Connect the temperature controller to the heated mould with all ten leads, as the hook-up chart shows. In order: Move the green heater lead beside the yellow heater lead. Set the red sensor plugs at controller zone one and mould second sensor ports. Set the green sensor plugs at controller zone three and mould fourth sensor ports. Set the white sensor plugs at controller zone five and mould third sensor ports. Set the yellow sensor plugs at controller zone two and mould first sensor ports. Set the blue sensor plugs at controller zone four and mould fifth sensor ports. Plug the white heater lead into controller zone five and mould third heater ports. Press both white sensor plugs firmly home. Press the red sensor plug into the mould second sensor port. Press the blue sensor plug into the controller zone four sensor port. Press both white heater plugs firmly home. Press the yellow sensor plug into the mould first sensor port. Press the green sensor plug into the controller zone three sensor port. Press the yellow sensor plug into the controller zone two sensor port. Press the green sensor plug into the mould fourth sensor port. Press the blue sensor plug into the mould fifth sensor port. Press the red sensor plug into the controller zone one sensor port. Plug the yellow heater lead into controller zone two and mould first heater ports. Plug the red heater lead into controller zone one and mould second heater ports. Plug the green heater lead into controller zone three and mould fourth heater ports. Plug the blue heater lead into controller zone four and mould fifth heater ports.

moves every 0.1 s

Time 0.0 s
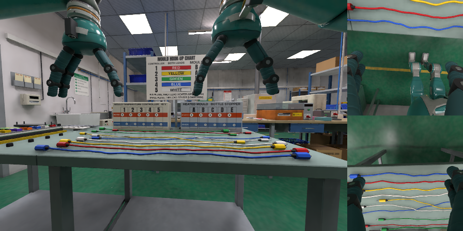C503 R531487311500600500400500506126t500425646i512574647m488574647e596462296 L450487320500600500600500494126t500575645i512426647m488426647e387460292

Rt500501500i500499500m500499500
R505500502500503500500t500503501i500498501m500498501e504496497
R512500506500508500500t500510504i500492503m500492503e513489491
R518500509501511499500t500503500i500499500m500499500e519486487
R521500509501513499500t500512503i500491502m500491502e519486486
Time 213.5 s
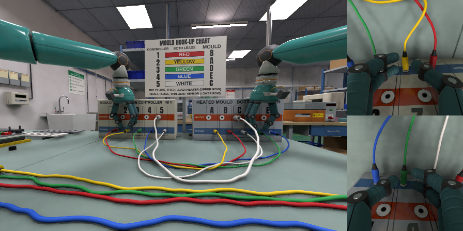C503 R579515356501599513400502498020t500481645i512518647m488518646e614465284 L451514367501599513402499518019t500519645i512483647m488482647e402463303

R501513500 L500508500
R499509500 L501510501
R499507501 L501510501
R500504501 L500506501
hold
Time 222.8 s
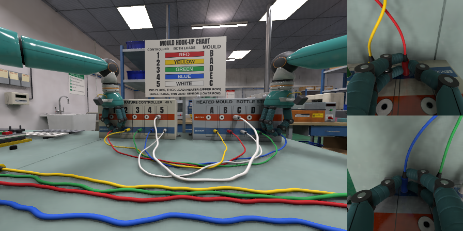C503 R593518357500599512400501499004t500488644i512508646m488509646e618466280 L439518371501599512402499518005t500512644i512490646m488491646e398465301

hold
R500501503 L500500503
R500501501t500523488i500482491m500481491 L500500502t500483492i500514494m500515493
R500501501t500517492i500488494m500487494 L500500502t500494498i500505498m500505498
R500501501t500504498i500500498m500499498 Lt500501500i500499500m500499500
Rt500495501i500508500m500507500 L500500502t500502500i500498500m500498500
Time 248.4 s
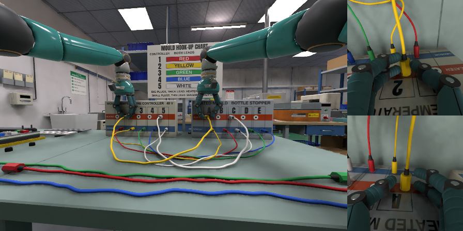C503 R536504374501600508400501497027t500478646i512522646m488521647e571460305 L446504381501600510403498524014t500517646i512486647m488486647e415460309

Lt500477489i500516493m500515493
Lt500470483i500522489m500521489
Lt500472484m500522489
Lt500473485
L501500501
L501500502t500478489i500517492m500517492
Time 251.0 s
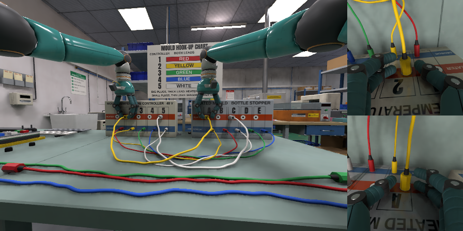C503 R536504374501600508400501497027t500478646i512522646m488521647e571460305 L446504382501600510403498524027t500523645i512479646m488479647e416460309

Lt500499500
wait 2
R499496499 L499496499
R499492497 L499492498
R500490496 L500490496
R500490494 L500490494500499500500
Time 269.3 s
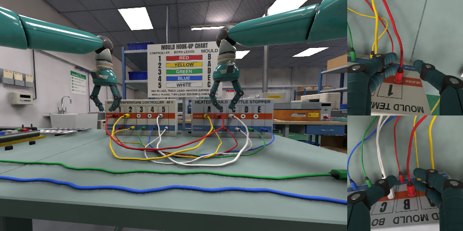C503 R548494359503600508403501524027t500478646i512521647m488521646e590456299 L431496370498600508400499493026t500522646i512479647m488479647e400457301

R506502478500514500500t500501500i500499500m500499500 L490500478500485500500e478498485
R508502476500515500500 L488500477500484500500e478496483
R510500475500515500500 L486498477500484500500
R513502474499515500500 L484500475499484499500
R514501474499515501500 L483499475500483499500t500499500i500501500m500501500
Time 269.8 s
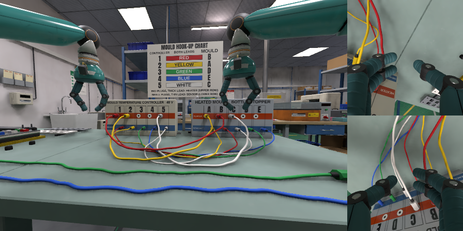C503 R553495347505600508412501547025t500479646i512520647m488520646e602457293 L424496358496600508406499467026t500522646i512479647m488479647e388456292

R514502473500516501500e522497484 L481501476500483500500
R513500473500516500500 L481501478499483500500
R512501474500516500500 L482502478499483500500
R510503475499516500500 L485503478500483500500
R509503475499516500500 L487502478500483500500
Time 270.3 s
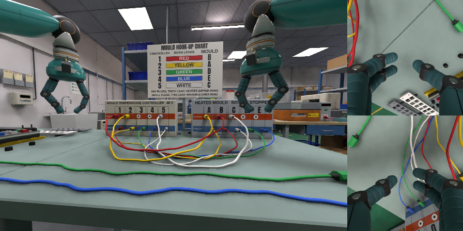C503 R560497332507600506432500573025t500479646i512520647m488520646e612456284 L414498345494600507423499436024t500521646i512480647m488480646e378455281

R508504475499516500500 L487503478500483500500
R509506476500517500500 L487506477500482499500
R509509477500517500500 L487509477499481499500
R509511479500517500500 L487511478499481500500
R509512480500517500500 L487513478500482500500
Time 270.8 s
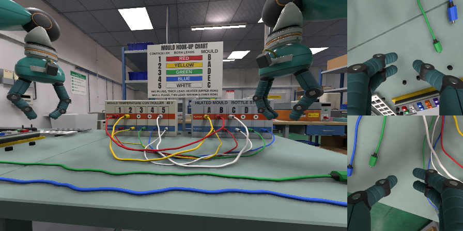C503 R565501319509600504458500591025t500479646i512520647m488520646e620457276 L407502332492600504450499414024t500521646i512480647m488480646e371454269

R508514480500516501500 L486514479500483500500
R508515480499515501500 L486515481500484500500
R508515481499514500500 L488515483500485500500
R508514482500513500500 L490514485500486500500
R507514484500512500500 L491514486499487500500
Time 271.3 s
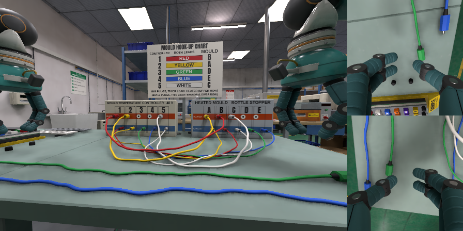C503 R569509309509600502484500599025t500479646i512520647m488520646e626458268 L401510323491600502476500403024t500521646i512480647m488480646e367452258

R507513485500510500500 L492513487500489500500
R506513487500509500500 L493512489500491500500
R505512488500508500500 L493510489500492500500
R504512490500506500500 L494510490500493499500
R503512493500505500500e503498493 L496510492500494499500
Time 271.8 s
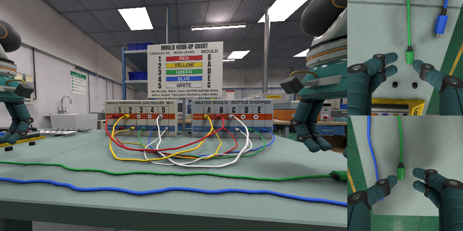C503 R572516302509600501499500600025t500479646i512520647m488520646e630458262 L397516317492600501492500400024t500521646i512480647m488480646e366450252

R503510494499504500500 L496510493500495500500
R502508495499504500500 L497509494500496500500
L498505496
R500502499
hold
hold
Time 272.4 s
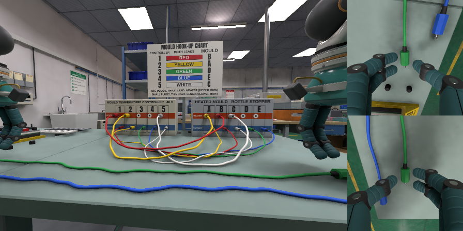C503 R573518301509600499503500600025t500479646i512520647m488520646e630457260 L396518315492600500497500400024t500521646i512480647m488480646e366449249

R500505500501498500500 L502505501500500501500
R500510500501497501500 L503510501
R500512501 L502511500
R499511501 L501510500
R499510500 L500509500
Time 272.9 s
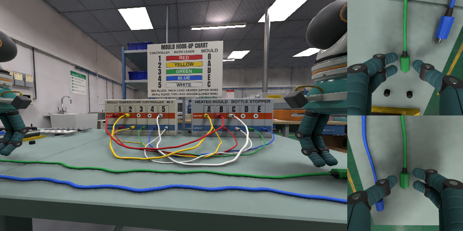C503 R573522301508600500501500600025t500479646i512520647m488520646e631459260 L397522315491600500497500400024t500521646i512480647m488480646e366450251

R500508500 L500507500
R501505500 L500505499
R501503500 L500503499
hold
hold
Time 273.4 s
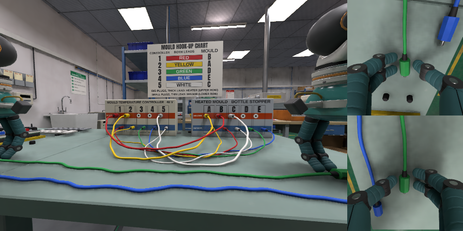C503 R573525301508600501501499600024t500479646i512520646m488520646e631459260 L397524315491600500497500400024t500521646i512480647m488480646e366450251

Rt500505500i500496500m500496500 Lt500495500i500504500m500504500
Ri500495500 Lt500494500i500505500m500505500
Rt500506500m500496500 Lt500494500i500505500
Rt500505500i500495500m500496500 Lt500494500i500505500m500505500
Rt500505500i500496500m500496500 L500501500t500499500i500505500m500502500
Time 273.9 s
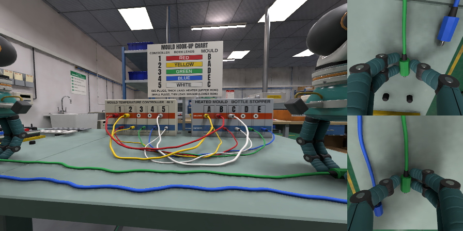C503 R573525301508600501501499600014t500484646i512515646m488516647e631459260 L397524315491600500497500400014t500515646i512484647m488484647e366450251

Rt500501500i500496500m500501500 Lt500498499i500501500m500501500
Ri500498500m500501500 Lt500492496i500505498m500506498
Rt500508497i500496498m500494498 Lt500485493i500509496m500510496
Rt500514494i500492497m500489497 Lt500482492i500513495m500514495
Rt500519491i500488495m500486495 Lt500486494i500510496m500512495
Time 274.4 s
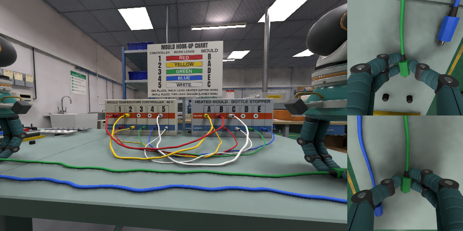C503 R573525301508600501501499600011t500487645i512513646m488516647e631459260 L397525315491600500497500400010t500513645i512486646m488485647e366450251

Lt500489495i500508497m500509496
hold
Rm500486495
hold
hold
R500497500 L500496500
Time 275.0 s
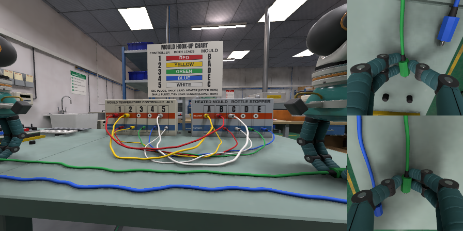C503 R573525301508600501501499600010t500487645i512513646m488516647e631459260 L397525315491600500497500400010t500513645i512486646m488485646e366450251

R501493500 L501491500
R501489501 L500488500
R501487501 L499488501
R500485502 L499486503
R500485503 L500485504
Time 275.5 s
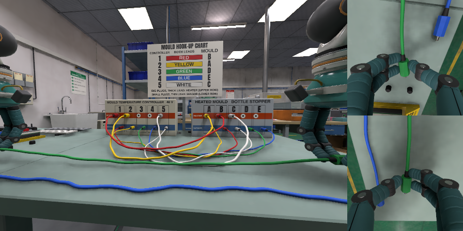C503 R573518302508600501501499600010t500487645i512513646m488516647e631458260 L397518315491600500497500400010t500513645i512486646m488485646e366449251

R500490502 L500490504
R500497501
L500500500
hold
hold
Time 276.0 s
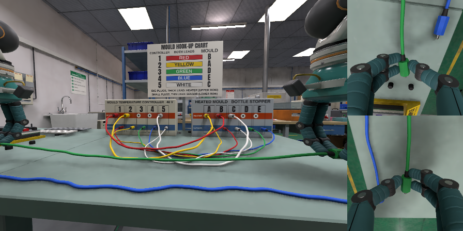C503 R573516302508600500501500600010t500487645i512513646m488516647e630457260 L397516316491600500497500400010t500513645i512486646m488485646e366449251

hold
hold
R500490509500496500500 L508493507500504500500
R500481517500493500500 L516485514500508500500
R501478521500491500500 L520480518500510500500e505504524
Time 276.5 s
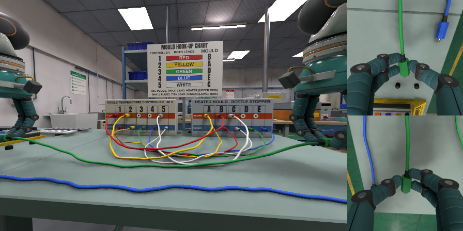C503 R573511307508600501494500600010t500487645i512513646m488516647e629457262 L401512320491600501489500401010t500513645i512486646m488485646e366451255

R500478521500490500500 L520479520500511500500e507503526
R500477522500490499500 L522477522500512500500e510504529
R500479522500490499500 L524478523500512500500e513505531
R501478522500489500500 L524478523500512500500
R501479522500488500500 L524480521500513501500
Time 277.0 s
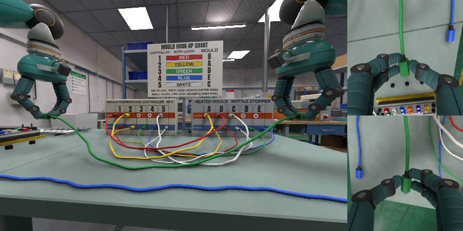C503 R573499319508600502474500597010t500487645i512513646m488516647e625455269 L413500332491600503467500405010t500513645i512486646m488485646e372452270

R500483522500487500500 L525483520500513501500
R500488522500487500500 L525487519500514500500
R501492521500487500500e492497510 L524491518500515500500
R501495519500486500500 L524495517500515500500
R501496518501486500500 L524496515500516500500
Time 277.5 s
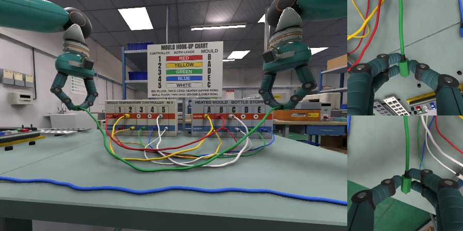C503 R574494330507600503451501587010t500487645i512513646m488516647e620455275 L427495341492600504443499418010t500513645i512486646m488485646e381454284

R500498518501485499500 L523497514500517500500
R500498517500485499500 L522497514501517500500
R500498515500484500500 L523498514501518500500
R501498514500484500500 L523498513500518500500
R501499513500483500500 L523498512500518500500
